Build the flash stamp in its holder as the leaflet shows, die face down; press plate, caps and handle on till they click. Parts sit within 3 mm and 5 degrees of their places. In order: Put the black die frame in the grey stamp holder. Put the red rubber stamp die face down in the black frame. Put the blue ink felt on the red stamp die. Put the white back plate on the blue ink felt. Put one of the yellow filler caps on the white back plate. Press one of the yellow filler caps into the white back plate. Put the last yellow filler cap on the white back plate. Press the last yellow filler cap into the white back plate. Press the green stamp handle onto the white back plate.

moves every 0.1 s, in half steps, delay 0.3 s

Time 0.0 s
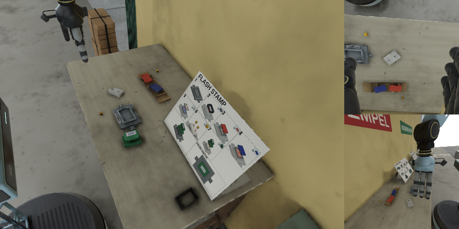C548 R410634461501600500451500587152t500408676i530590678m500590678r470590678e400495369

hold
B503500494
B509500481
R504500499 B517499463
B523499449
R506500498 B526499443
B525499446
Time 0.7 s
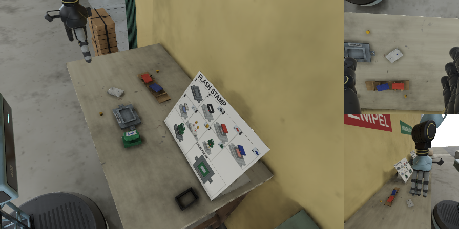C548 R416634461501600500454500589152t500408676i530590678m500590678r470590678e402495369

B520499455
B512500472
R496498501
R492498503
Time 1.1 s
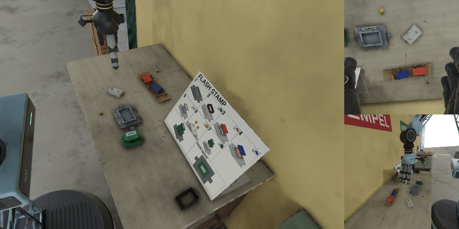C548 R449634454500600500468500595152t500408676i530590678m500590678r470590678e419495366

hold
hold
hold
R499500498
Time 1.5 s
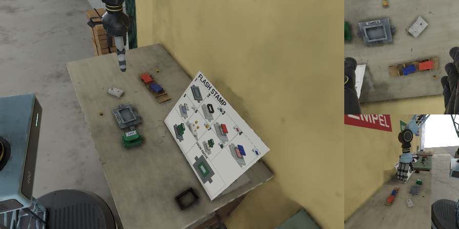C548 R454633452500600500472500596152t500408676i530590678m500590678r470590678e425495364

hold
hold
hold
R508506484t500503500i500497500m500497500r500497500
R520512466t500506500i500494500m500494500r500494500
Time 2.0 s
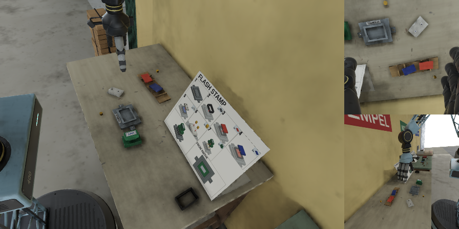C548 R454634452501600500471500596152t500408676i530590678m500590678r470590678e425495364

R535522442500498500500t500509500i500491500m500491500r500491500
R544528425500496500500t500510500i500490500m500490500r500490500
R552534415500494500500t500509499i500490499m500490499r500490499
R554536411500494500500t500508499i500490499m500490499r500490499
R554536408500494500500t500507500i500490500m500490500r500490500
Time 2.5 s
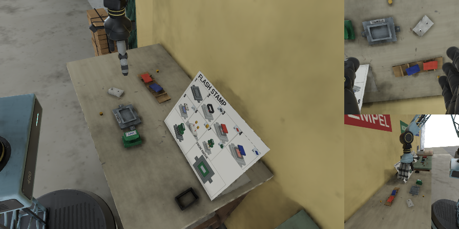C548 R459637444501600500470500596143t500416677i530582679m500582679r470582679e426494360

R553534406500494500500t500506500i500490500m500490500r500490500
R554534405500494500500t500507500i500489500m500489500r500489500
R556534407499494498500t500508499i500489500m500489500r500489500
R557536409499494498500t500508499i500489500m500489500r500489500
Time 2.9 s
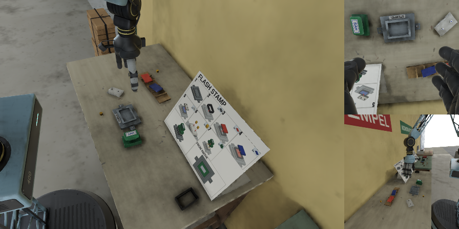C548 R469644428500600500467500594123t500424676i530570678m500570678r470570678e429494355

R554536408499494498500t500509499i500489500m500489500r500489500
R552534409500494500500t500509500i500488500m500488500r500488500
R550534413500494500500t500510500i500488500m500488500r500488500
R552534412499496498500t500510500i500489500m500489500r500489500
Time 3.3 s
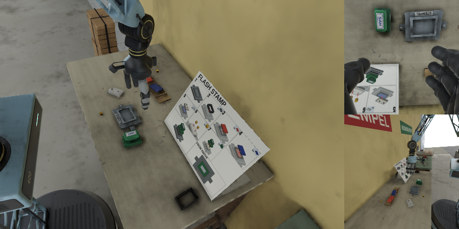C548 R480651409501600500462500593101t500433676i530557678m500557678r470557678e435494348

R555534410499494498500t500510500i500495500m500495500r500495500
R557534409499494498500t500510500i500496500m500496500r500496500
R557532409500494500500t500511500
R554534408500494500500t500502500
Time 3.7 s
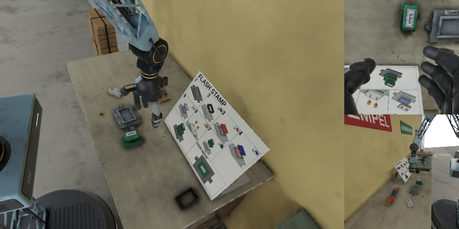C548 R493659388501600500458500591074t500445676i530542678m500542678r470542678e444497339

R554536408499494498500t500509499i500494499m500494499r500494499
R555538410499494498500t500502500i500499500m500499500r500499500
R555536412499494498500t500505500i500501500m500501500r500501500
R555534410
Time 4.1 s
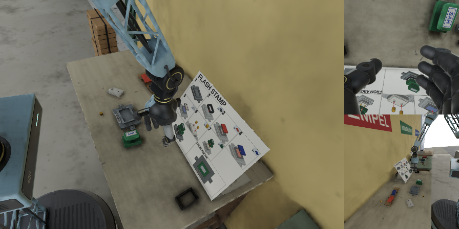C548 R503665371500600501454499589063t500453676i530539678m500539678r470539678e451500332

R552532409499496498500
R552534409500494500500
R549538412500494500500
R545536420499494498500
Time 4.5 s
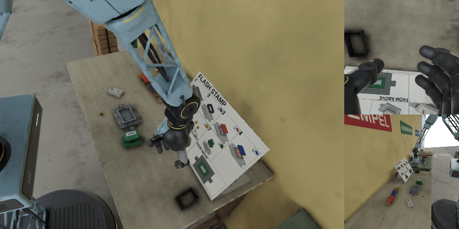C548 R514673353500600500451500587057t500458676i530538678m500538678r470538678e460506323

R537534433
R528532447499496498500
R522532459
R513528478
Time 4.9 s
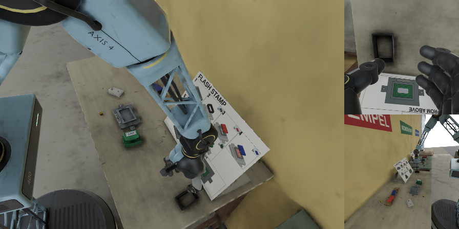C548 R525680335500600500447500585057t500459676i530539678m500539678r470539678e468513311

R507522492499498498500
R503512500
hold
hold
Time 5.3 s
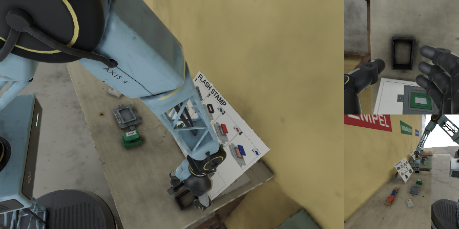C548 R529687326500600500446500584057t500459676i530539678m500539678r470539678e473518306

R497510502
R492522503
R492530503501502502500
R494528502
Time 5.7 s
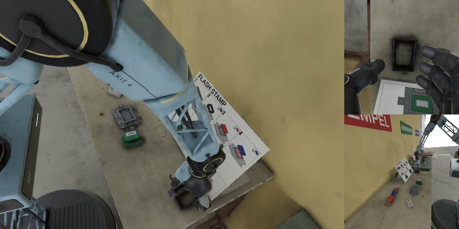C548 R530688326501600500445501583057t500459676i530539678m500539678r470539678e475520307

R497524502
R497520502
R498516501
R500510500
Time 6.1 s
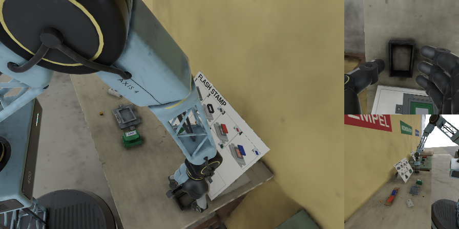C548 R528694326500600500446500584057t500459676i530539678m500539678r470539678e477522307

hold
R500500500
hold
hold
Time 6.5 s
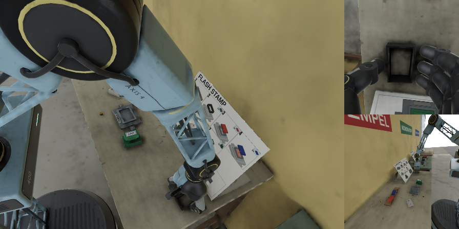C548 R528697327500600500446500584057t500459676i530539678m500539678r470539678e479525308

Rt500503500i500497500m500497500r500497500
Rt500505500i500495500m500495500r500495500
hold
Rt500505500i500496500m500496500r500496500
Rt500505500i500496500m500496500r500496500
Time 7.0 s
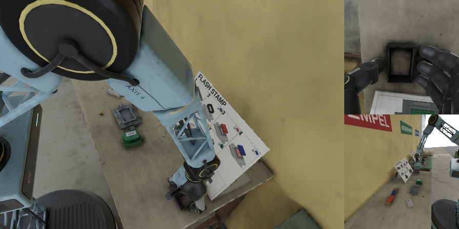C548 R528697327500600500446500584053t500461676i530537678m500537678r470537678e479525308

Rt500499500i500496500m500496500r500496500
R500492500t500503499i500499500m500499500r500499500
R498478501t500507498i500498499m500498499r500498499
R496462511500506500500t500512497i500497499m500497499r500497499e477470512
R491448524500514500500
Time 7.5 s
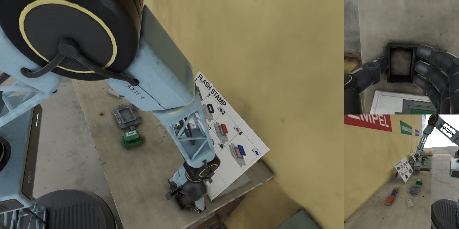C548 R528697327500600500446500584047t500462676i530533678m500533678r470533678e479525308

R488450531500518500500i500495499m500495499r500495499
R487464527500516500500t500509498
R492482516
hold
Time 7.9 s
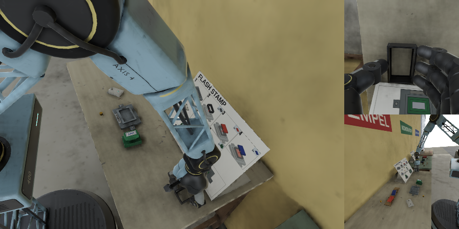C548 R527689330501600500451500587046t500464675i530533678m500533678r470533678e475519310

hold
R500498500
R500498500500502500500
hold
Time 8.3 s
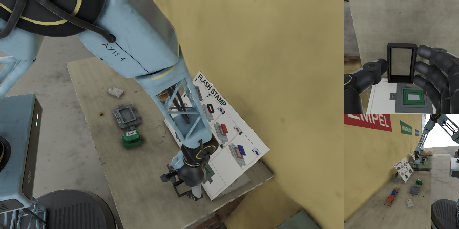C548 R525685333501600500456500590046t500464675i530533678m500533678r470533678e471515313

hold
R491496514
R478492531500502500500
R460488554500514500500
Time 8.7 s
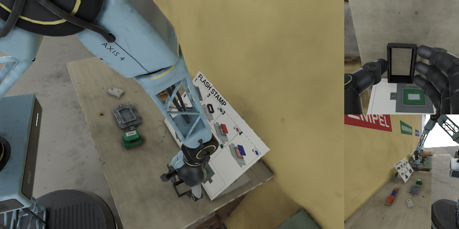C548 R525685333501600500456500590046t500464675i530533678m500533678r470533678e471515313

R448490571500528500500
R440488584498538501500
R436486589498540501500
R438486591501540502500
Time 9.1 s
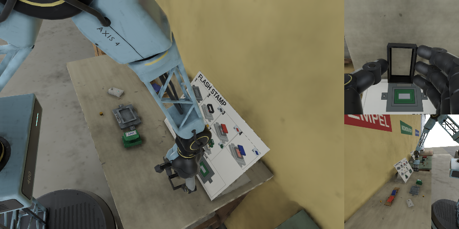C548 R520683340501600500462500593046t500464675i530533678m500533678r470533678e469513318

R438488588501542502500
R438486588500542500500
R438484591500540500500
R438486591501540502500
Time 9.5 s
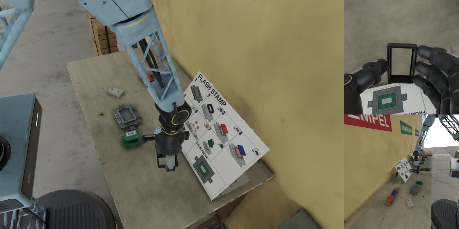C548 R507681359501600500491500600046t500464675i530533678m500533678r470533678e462508334

R438490588500540503500
R437492586500540503500
R438488588500540500500
R438488588500540500500e449492555
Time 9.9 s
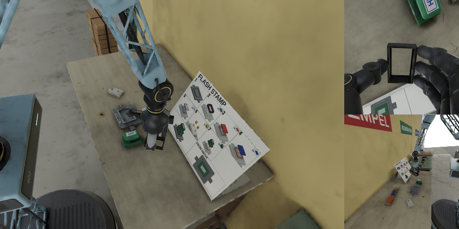C548 R493678379500600500524500597046t500464675i530533678m500533678r470533678e451504353

R438488591500540500500e456494545
R436490592500540500500e458496544
R436490589501540502500
R437498586501540502500
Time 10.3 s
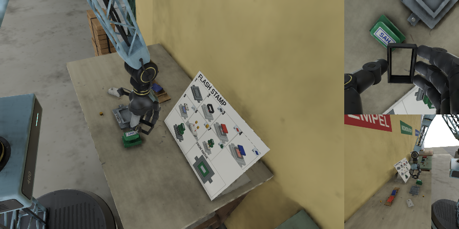C548 R480676398500600499551501586046t500464675i530533678m500533678r470533678e440503365

R439508582500540500500
R445524570500538500500
R455536558502532499500
R475548533503526500500
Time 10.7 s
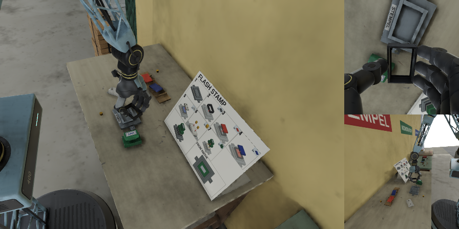C548 R468675414500600499571501570046t500464675i530533678m500533678r470533678e433503373

R489550513501522502500
R500542500500516500500
R502528499
R500514500502502499500
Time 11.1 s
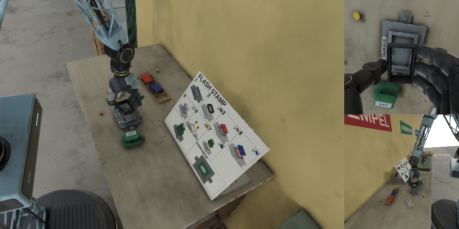C548 R460683424500600499585501553046t500464675i530533678m500533678r470533678e428508386

hold
hold
hold
R497508502501502504500
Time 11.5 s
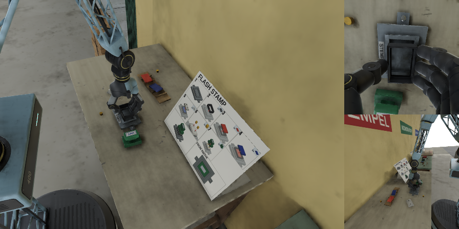C548 R460688424500600499588500548046t500464675i530533678m500533678r470533678e431512390

R495514504503502508500
R497518502503502508500
R497512500502500506500
R497510500
R500508500
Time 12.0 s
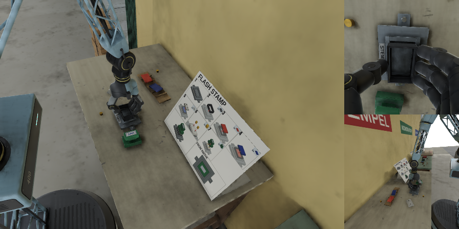C548 R460690424497600500588502547046t500464675i530533678m500533678r470533678e434513390

R502506499
R504502499
R508502497
R508502497500500497500
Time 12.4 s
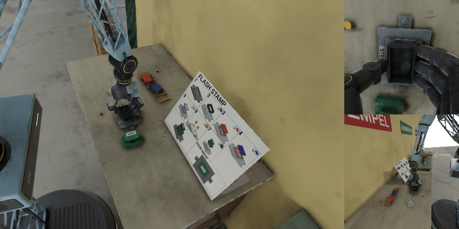C548 R459692425495600501588504547045t500464675i530533678m500533678r470533678e437515390

R502500499499500496500
R496500501498500491500
R494502502498500491500
R494504502500500493500
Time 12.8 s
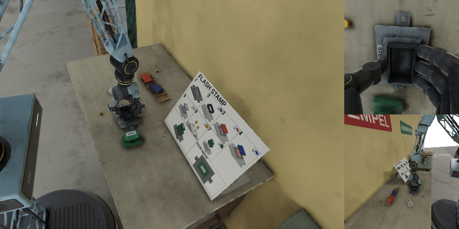C548 R461693424496600501588503547045t500464675i530533678m500533678r470533678e437516390

hold
hold
hold
Rt500506499i500496499m500496499r500496499
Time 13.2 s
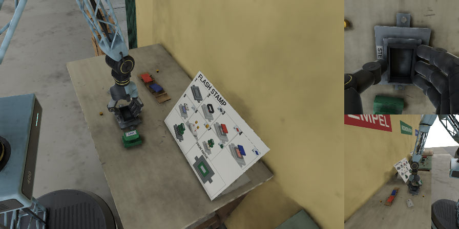C548 R460693424500600500588499547045t500464675i530533678m500533678r470533678e433516393

Rt500502500i500499500m500499500r500499500
Rt500499500i500501500m500501500r500501500
hold
Rt500499500i500501500m500501500r500501500
